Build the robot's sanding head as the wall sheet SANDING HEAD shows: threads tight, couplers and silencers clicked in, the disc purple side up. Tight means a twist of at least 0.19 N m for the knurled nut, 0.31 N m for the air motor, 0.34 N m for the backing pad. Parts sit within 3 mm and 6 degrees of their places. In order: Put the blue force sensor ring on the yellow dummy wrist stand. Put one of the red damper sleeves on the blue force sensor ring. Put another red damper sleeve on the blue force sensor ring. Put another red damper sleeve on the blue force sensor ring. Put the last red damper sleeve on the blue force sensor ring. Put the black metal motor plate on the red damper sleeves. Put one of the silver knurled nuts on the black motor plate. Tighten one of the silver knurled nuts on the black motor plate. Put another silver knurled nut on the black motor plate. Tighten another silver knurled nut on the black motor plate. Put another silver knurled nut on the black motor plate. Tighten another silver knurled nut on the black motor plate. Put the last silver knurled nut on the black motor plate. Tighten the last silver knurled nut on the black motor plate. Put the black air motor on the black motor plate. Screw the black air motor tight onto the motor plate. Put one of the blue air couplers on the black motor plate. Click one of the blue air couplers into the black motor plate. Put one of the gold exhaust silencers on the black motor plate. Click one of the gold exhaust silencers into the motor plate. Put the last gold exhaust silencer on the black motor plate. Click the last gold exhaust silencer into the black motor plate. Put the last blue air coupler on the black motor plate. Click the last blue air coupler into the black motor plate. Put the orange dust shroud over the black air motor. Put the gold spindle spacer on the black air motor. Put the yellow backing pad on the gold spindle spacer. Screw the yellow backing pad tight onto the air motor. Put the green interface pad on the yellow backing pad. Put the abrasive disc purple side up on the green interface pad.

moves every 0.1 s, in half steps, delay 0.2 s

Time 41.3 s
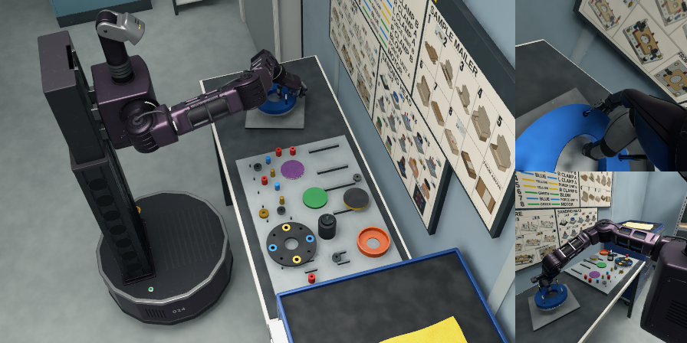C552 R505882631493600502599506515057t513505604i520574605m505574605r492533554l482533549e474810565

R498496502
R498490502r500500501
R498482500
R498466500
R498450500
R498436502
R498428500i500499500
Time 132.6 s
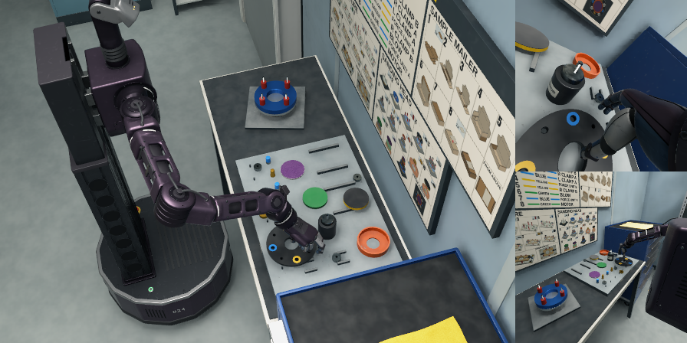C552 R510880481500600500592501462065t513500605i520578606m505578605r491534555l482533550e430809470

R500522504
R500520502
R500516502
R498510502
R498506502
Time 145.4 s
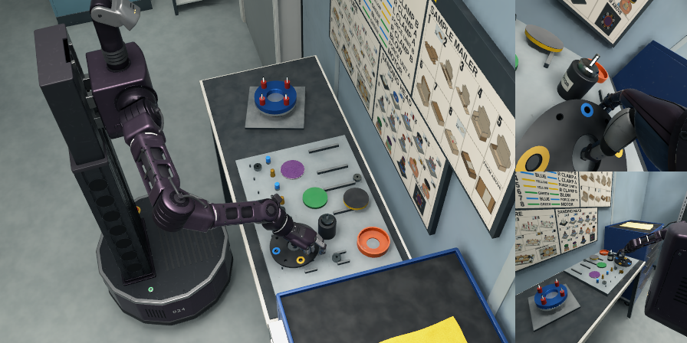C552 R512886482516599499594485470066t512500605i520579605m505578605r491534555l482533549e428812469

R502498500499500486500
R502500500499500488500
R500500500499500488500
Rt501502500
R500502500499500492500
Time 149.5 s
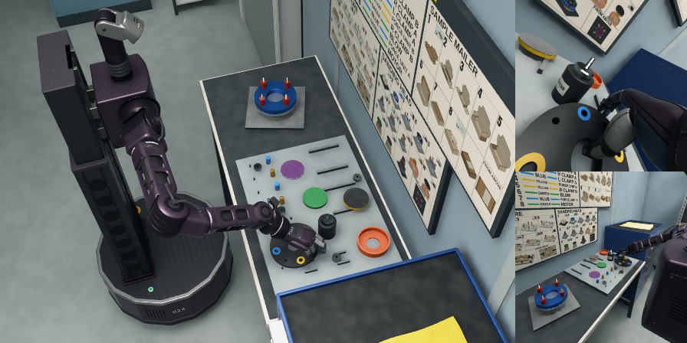C552 R513886482525597499592475470056t513504604i520573605m505573605r491534555l482533550e425817468

Rt500506500i500495500m500495500
Rt500501500i500498500m501500500
Rt500512500i499495500m500495499l500500499
Rt501523497i499490499m500490497r500500498l501500498
Rt502532493i499485498m499485496
Rr500500497l501500498
Rt503531492i499484497m500484496l501500498
Rr500500498
Rr500500498l500500498
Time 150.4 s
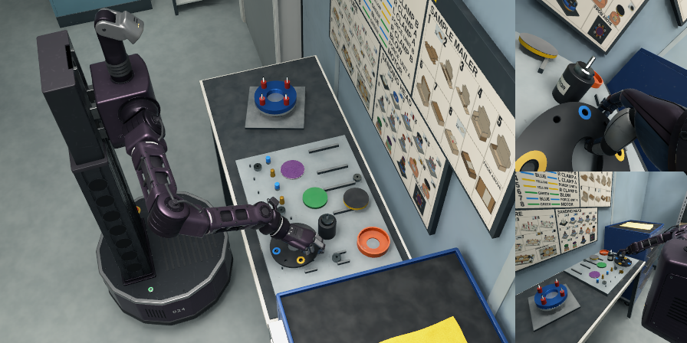C552 R513886482525597499592476470044t513511604i520567605m505567605r492534552l483533547e425817468

R500500502
Rr500500498l500500498
R500498502500500502500
hold
R500496502500500504500r500501498l500501499
R500494502498500506500
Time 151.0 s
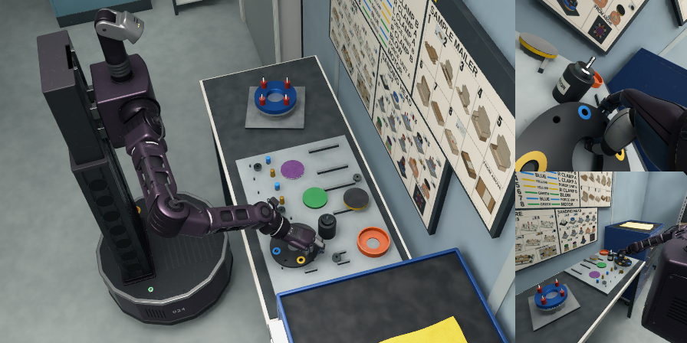C552 R513886482525597499592476470044t513511604i521567605m506567605r492533549l482533544e425817468

R500490502497500508500
R500488502497500510500
R500488502499500512500
R498490502499500512500
R498490502499500510500
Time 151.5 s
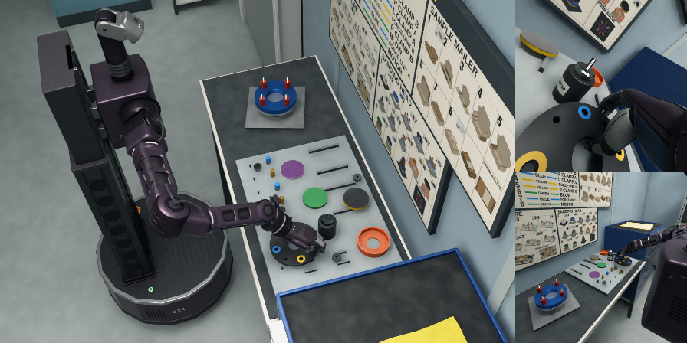C552 R513885482518598498594482470044t513511604i521567605m506567605r492534548l482534543e425817468

R498488502497500508500
R500490502498500506500
R500492502500500506500
hold
R500496502500500504500
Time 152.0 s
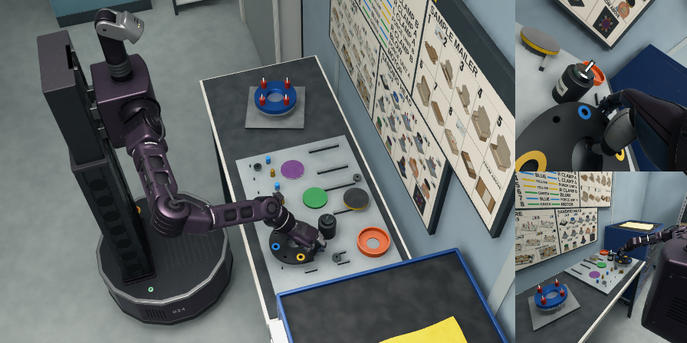C552 R513883482512599496595488470044t513511604i521567605m506567605r492534548l482534543e426818468

R498496502
hold
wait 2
R498494502
R494486501500500500500
R492476499500500498500
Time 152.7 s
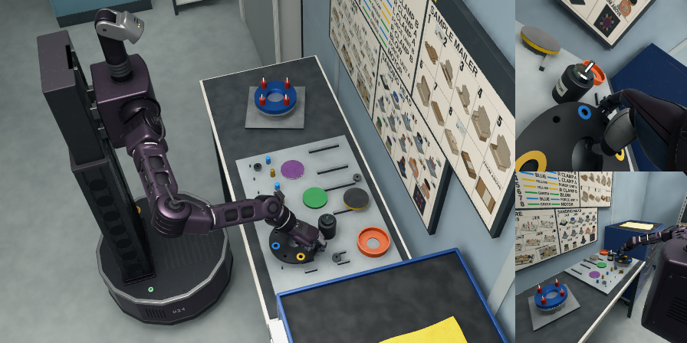C552 R513883482510599496595489470044t513511604i521567605m506567605r492534548l482534543e426818468

R488468499
R486460499502500498500
R484456501502500498500
R487456507t504530492i498483497m499484496r500501499l500501499
R491460517500498498500
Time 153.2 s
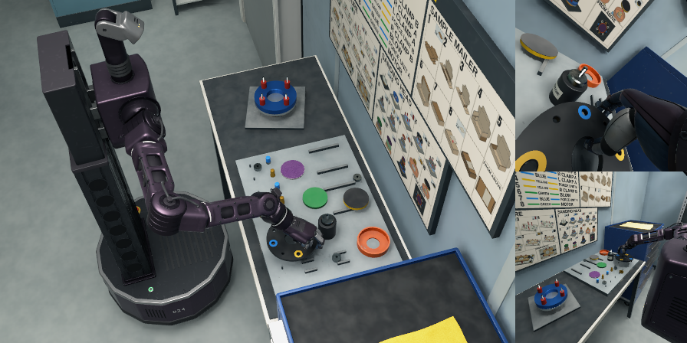C552 R511876481512599497595488471044t513511604i521567605m506567605r492534548l482534543e422812467

R494466528500496500500
R497470536500494500500
R499472542500492502500t501531492r499501500
R501472542500492502500
R500474544502492500500
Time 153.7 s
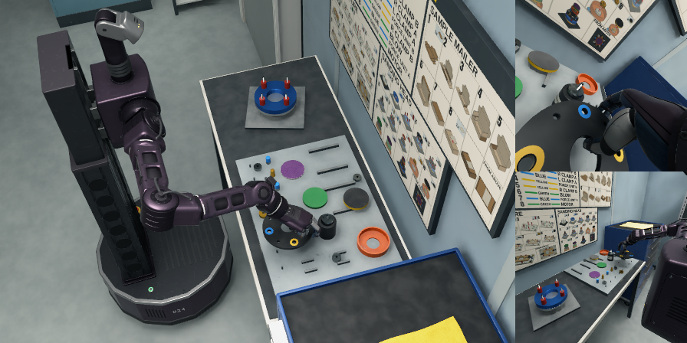C552 R509868487513599497595486473044t515511604i520567605m505567605r492535547l482535542e421809467

R500476544502492500500
R500482546500490500500
R500486546500490502500
R500492546500490502500
R500494548500488500500
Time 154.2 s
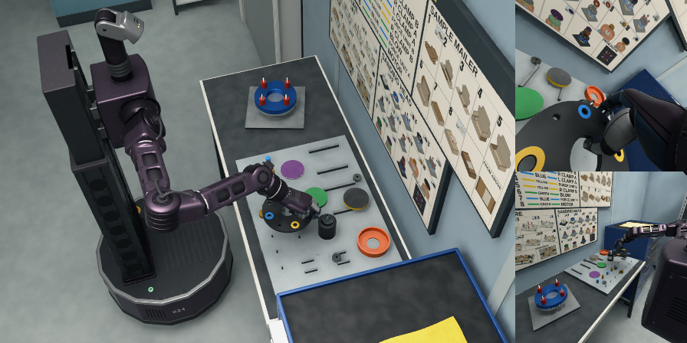C552 R509863497514599498597486480044t514511604i520567605m505567605r491536547l482535542e423811467

R500496548500488500500
R500496548500488500500
R500498550502488500500t500531492
R500496550502488500500
R500496548500488502500
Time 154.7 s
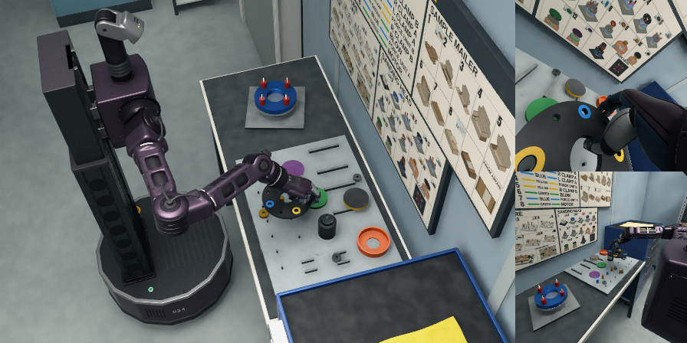C552 R510862509514599500599486491044t514511604i520567605m505567605r491536547l482535542e429819469

R500496550500488502500
R502496550500488500500
R502498550500488500500
R500498548500488502500
R500496550500488502500
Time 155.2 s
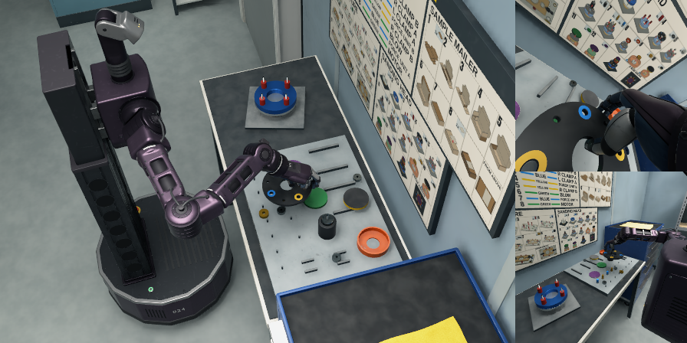C552 R511862522514599501599486501044t513511604i520567605m505567605r491536547l482535542e435827472

R500496550500488500500
R500496550500488500500
R500496550500488500500
R500496550500488500500e526512520
R500498548500488500500e527502518
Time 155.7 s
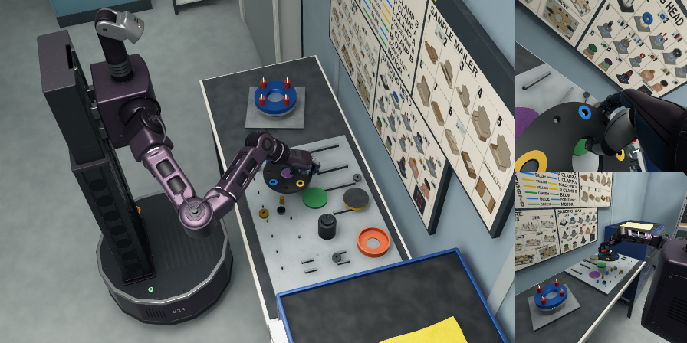C552 R511861534513599503598487511044t512511604i520567605m505567605r491536547l482535542e442835478

R500496548500488502500e527498518
R500496550500488502500e526500520
R500496550500488500500e526496522
R500498550500488500500e526496520
R500496548500488500500e526494520
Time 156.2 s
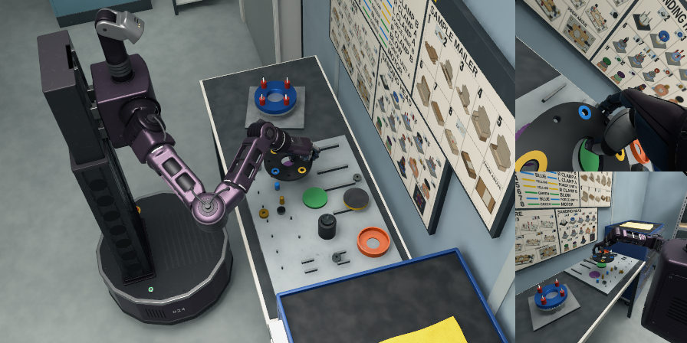C552 R512861546513599504597487522044t512511604i520567605m505567605r491536547l482535542e450835483

R498496550500488502500e526492522
R496494550500488502500e524490522
R494496550500490500500t503530492e524490522
R494496548500490500500e522494522
R492496548500488500500e522494522
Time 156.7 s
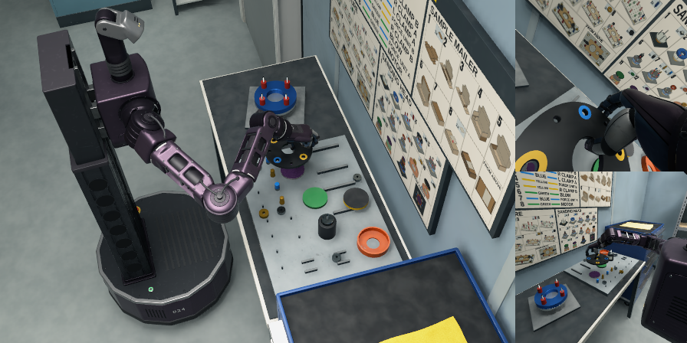C552 R512861559512599505594487532044t512511604i520567605m505567605r491536547l482535542e457833489

R490496547500488500500e522490522
R490498549500488500500e522494524
R492496550500488502500e522498528
R492498550500488502500e522496528
R490498547500490500500e520488526
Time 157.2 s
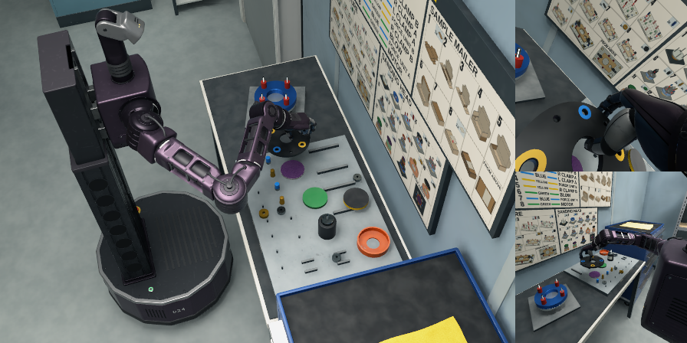C552 R510861571512599506590486541044t513511604i520567605m505567605r491536547l482535542e463832496

R490498547500490500500e520490528
R490496547500488500500
R490496549500488502500
R492496548500488500500
R492496550500488500500
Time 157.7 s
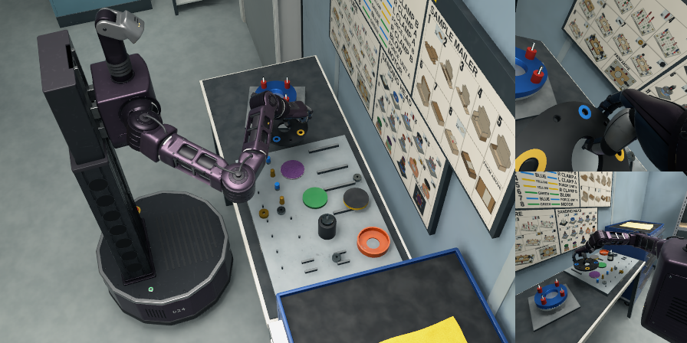C552 R509861583511599508586487550044t513511604i520567605m505567605r491536547l482535542e468831504

R490498549500488500500
R490496547500490500500
R492496546500490500500
R493496542500490500500
R493496538500492500500
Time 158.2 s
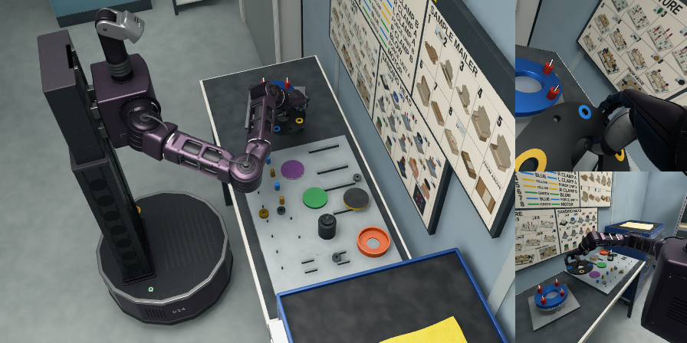C552 R507861594510599509581486557044t513511604i521567605m505567605r491536547l482535542e471832511

R494496530500494500500
R494496524500494500500
R495496518
R495496510
hold
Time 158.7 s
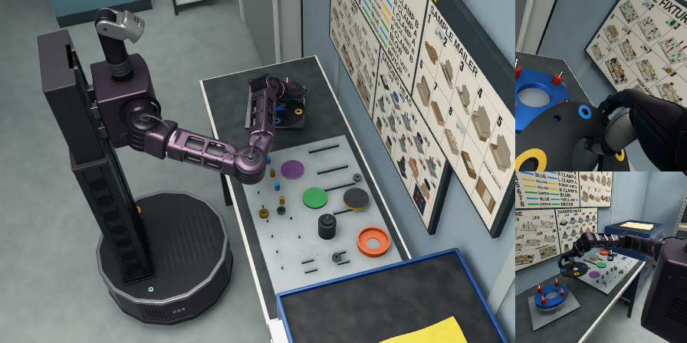C552 R506861603510599510576486563044t513511604i521567605m505567605r491536547l482535542e474832518

R498498502498498502500
R498498502
hold
hold
hold
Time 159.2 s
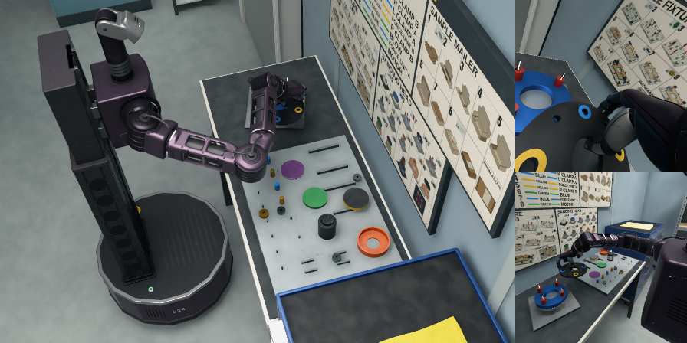C552 R506861604509599509576487564044t513511604i521567605m505567605r491536547l482535542e474832518

hold
R496496500
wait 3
R496498506
R495498512
R492498519500496500500
R492498527500494500500
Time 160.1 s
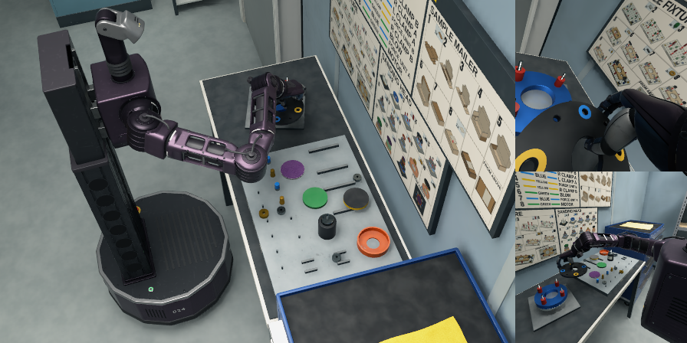C552 R506861604509599510576487564044t513511604i521567605m505567605r491536547l482535542e474832518

R489498535500494500500
R489496541500492500500
R490496543498492500500
R490498543498492500500
R489500541500492500500
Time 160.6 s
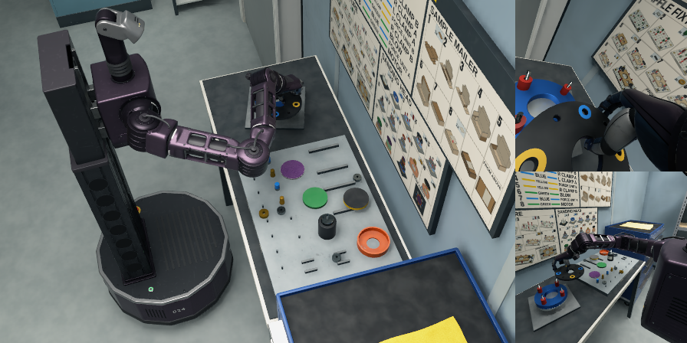C552 R504861612509599510572486568043t513511604i521567605m505567605r491536547l482535542e476832526

R489498541500492500500
R489498541500492500500
R489496541500492498500
R489498541500492498500
R489498541500492500500
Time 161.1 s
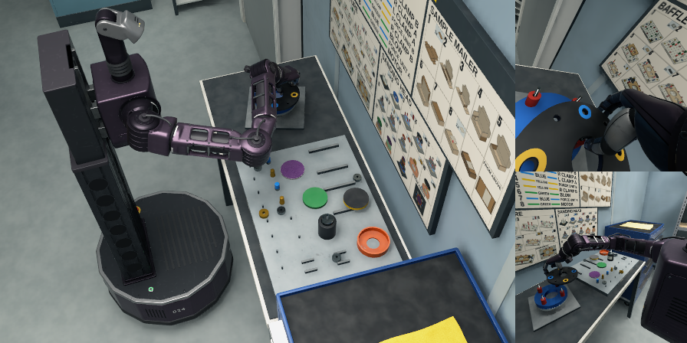C552 R502862623508599511567486573043t513511604i521567605m505567605r491536547l482535542e477832535

R489498541500492500500
R491498539500492500500
R491502535500494500500
R494506530
R494508524
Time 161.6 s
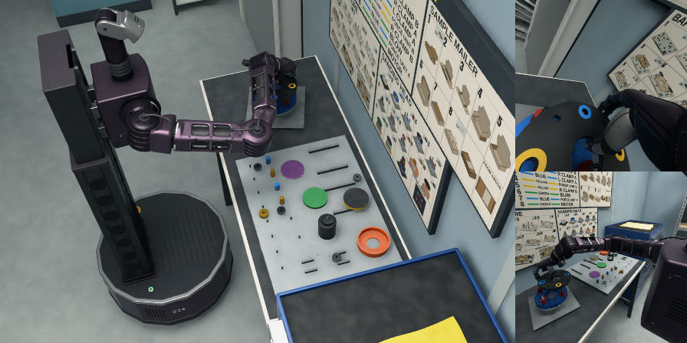C552 R500862632508599512562486577043t513511604i521567605m505567605r491536547l482535542e478832542

R497506518
R497504512
R497502508
R498500504
hold
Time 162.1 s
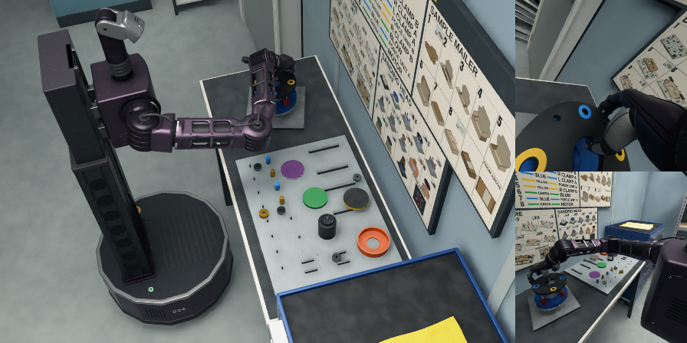C552 R500864638508599512561486578043t513511604i521567605m505567605r491536547l482535542e477833547

hold
R496498502
R496498502498498500500
R496500504
R498500506500498498500
R498502504
R496502502
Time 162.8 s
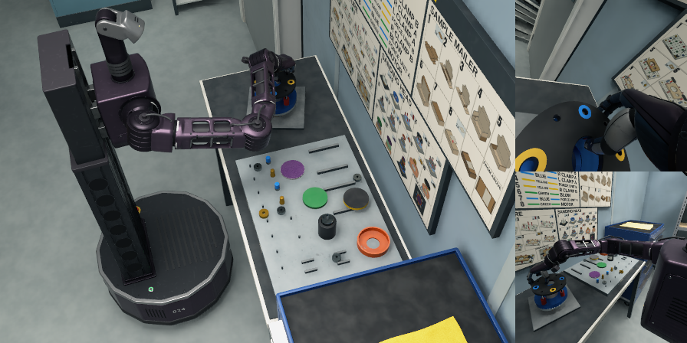C552 R500865638508599512560486578043t513511604i521567605m505567605r491536547l482535542e477834548

R496502502
R496502502
hold
R498500502
hold
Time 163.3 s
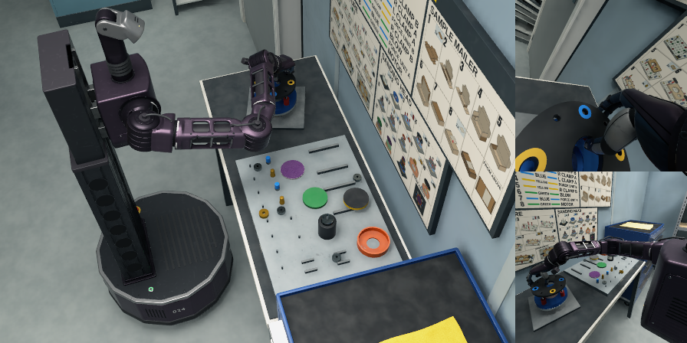C552 R499866639509599512560485578043t513511604i521567605m505567605r491536547l482535542e477834548

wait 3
R498498500
R498502500
R498504500
R498504500
R498504500
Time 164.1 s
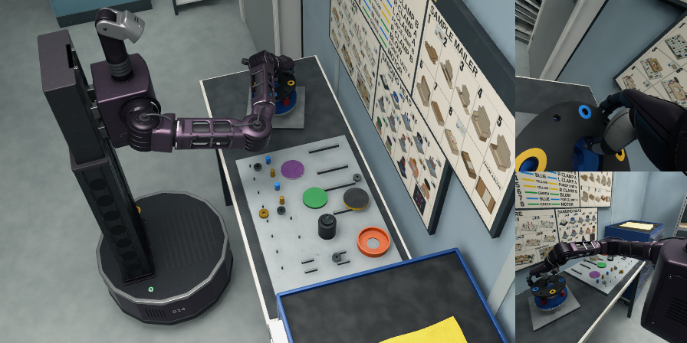C552 R500867639509599512560485578043t513511604i521567605m505567605r491536547l482535542e477835548

hold
R498502502
hold
hold
hold
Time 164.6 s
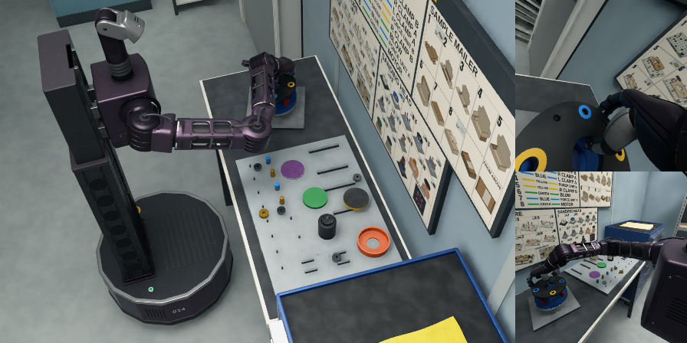C552 R500868639509599512560485578043t513511604i521567605m505567605r491536547l482535542e477836548

R496498500
R496500500
R498504500
R498506502
R498508502
R496508502
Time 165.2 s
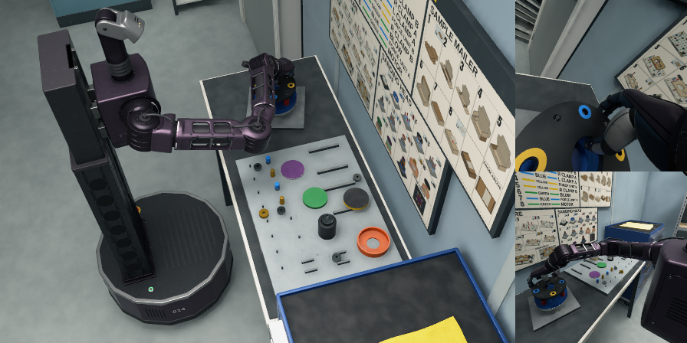C552 R500869639509599512560485578043t513511604i521567605m505567605r491536547l482535542e477836548

R496508500
R496506500
R498504500
R498504500
hold
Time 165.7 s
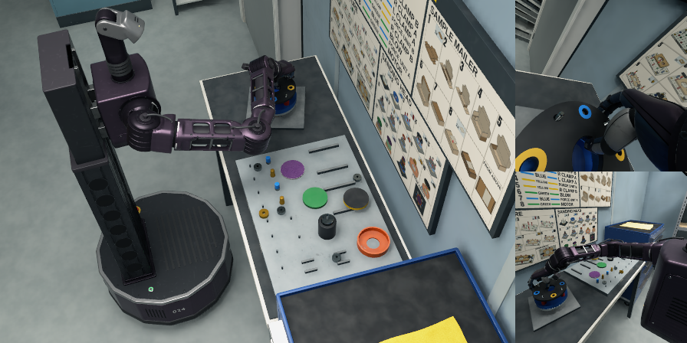C552 R499872639509599512560485578043t513511604i521567605m505567605r491536547l482535542e476838548

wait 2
R498500502t500516498i498491499m500492499
Rt501500500i500499500m500499500
Rt500497500i500503500m500503500
Rt500494500i501506500m500505500
Rt500489500i500511500m500511500r500499502l500499502
Rt500489500m500510500r500499504l500499504
Rt500493500r500499504l500499504
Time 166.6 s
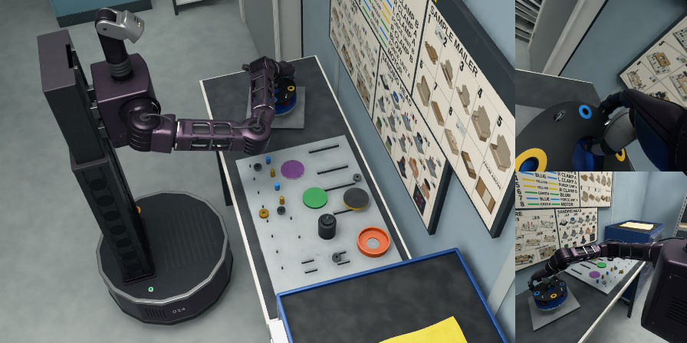C552 R499873639509599512560485578050t513508604i521571605m505570605r491536547l482535542e476838548

Rt500498500r501499505l500499504
Rr501499504l500499504
Rr500499503
Rt500501500r500500502
hold
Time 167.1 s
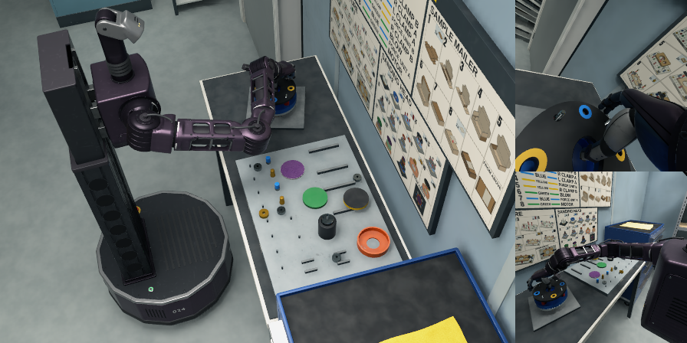C552 R499873639509599512560485579067t513499604i520578605m505579605r492534554l482533549e476838548

hold
R498496500
R498482500e500486498
R498464500e500470500
R498450502e500456500
R498448502e500452500
R498452502e500454500
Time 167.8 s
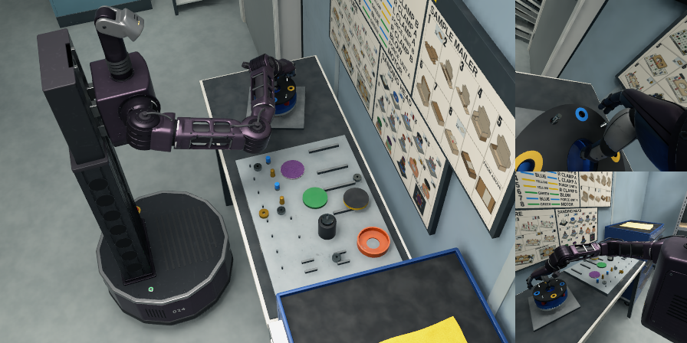C552 R500868639509599512560485578066t513500604i520578605m505579605r492534555l482533550e476833548

R498464500e498460498
R498482502e498476498
R498494502
hold
hold
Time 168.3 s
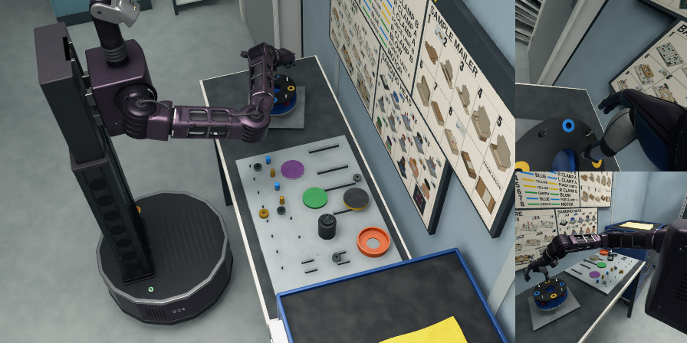C552 R500859639509599512560485578066t513500604i520578605m505579605r492534555l482533550e476825548

hold
R497498492m500499500
R496500482498498500500t500501500m500499500
R493500465496496502500t500507501i499497501m500497500r500500499
R490502449496494504500t500503500i500497500m500497500r499500500
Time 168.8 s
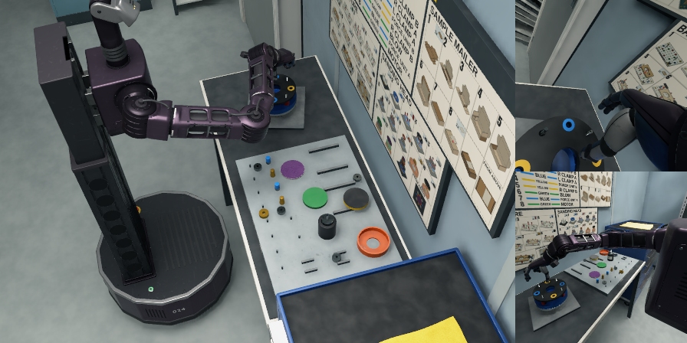C552 R499859637509599512560485579066t513500604i520578605m505578605r492534555l482533550e476825546

R487502435494494505500t500509500i500496500m500496499r500500499
R486502425492494505500t499501500i500498500m500497500r500500501
R486502421492494505500t500504500i500499500m500497500
R485502418492492505500t500511499i499494500m500493500r500500498l501501498
R485504418491492507500t500502500i500500499m500498500r500500499l501500500
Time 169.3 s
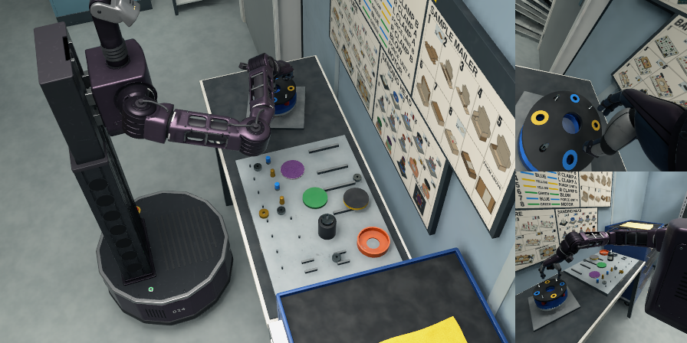C552 R496860620505600507556492582054t513507605i520574606m505573605r492534555l482533550e476823531

R484504420491492507500t500511499i500494500m500493499r500500498l500500499
R482508422492492505500t500495500i500499500m500501500r500500501l500500501
R478512424494492503500t500496500i500498500m500501500l500500501
R474518426496492502500
R472522427498490502500i500499500m500499500r500500501
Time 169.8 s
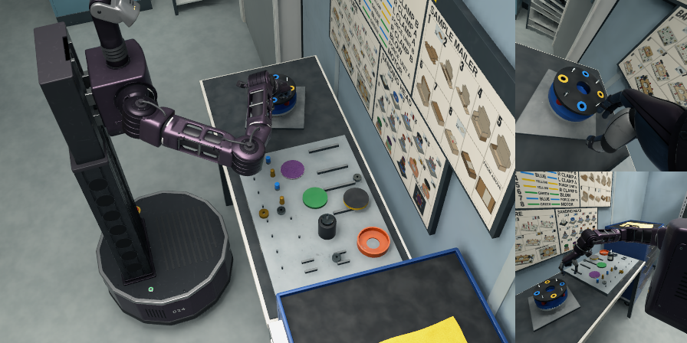C552 R493861602500600501551499586043t513513605i520569606m505568605r492534554l482533549e473821516

R472526429500490502500
R472528427500490500500t500501500m500500501
R470528427500490500500t500506500i500498500m500498500r500500499
R470528429498490500500t500501500i501500500m500499500r500500499
R472526429498490502500t500507499i500496499m500496499
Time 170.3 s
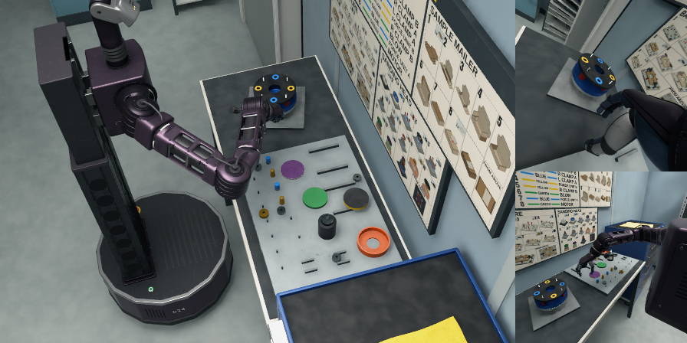C552 R485868581500600500543500590044t513512605i520568605m505569605r492534555l482533550e461821494

R473526434500490502500t500501500i500499500m500499500r500500501
R476520446500492500500t500499500i500499500
R481516458498494500500e472472470
R485514467498494500500m500499500e488446479
R487512469500496500500e497428488
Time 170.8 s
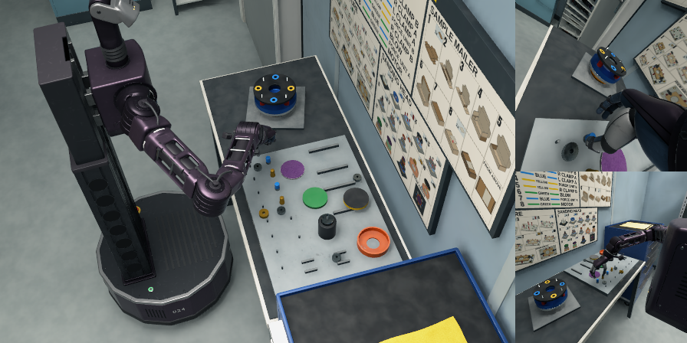C552 R479874565500600500536500593040t513514604i520566605m505566605r492534556l482533550e449818482

R489512469500496502500
R490508477500498502500
R493506485
R497502494
Re505480506
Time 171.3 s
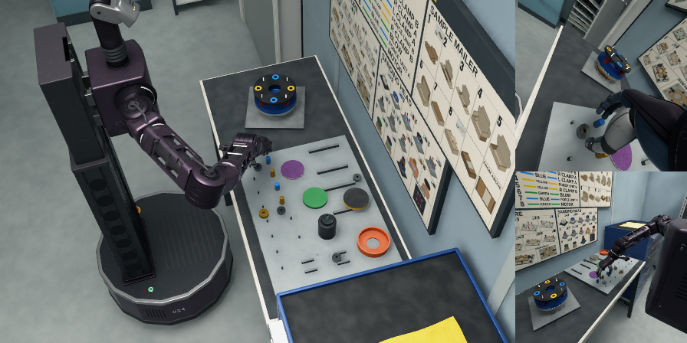C552 R476877559500600500533500594040t513513604i520566605m505565605r492534556l482533550e448806480

hold
hold
hold
R498504502
R500508504
R500518504
